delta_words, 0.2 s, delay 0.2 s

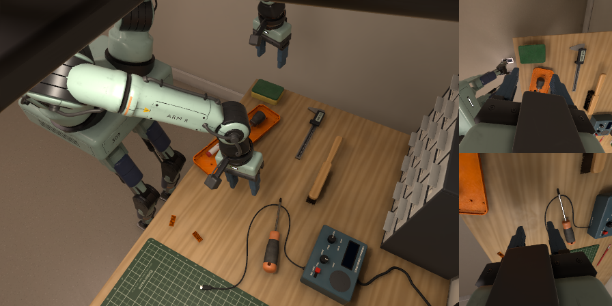R 35 699 398, 14 99 -5, 89 -15 -43, 47. L 120 619 781, 10 99 11, 73 0 -68, 66. Camera 800, 0 82 58, 100 0 0

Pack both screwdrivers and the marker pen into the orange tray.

R right 33 down 10 near 90 tipnear 2 ccw 9 tipright 4 L right 0
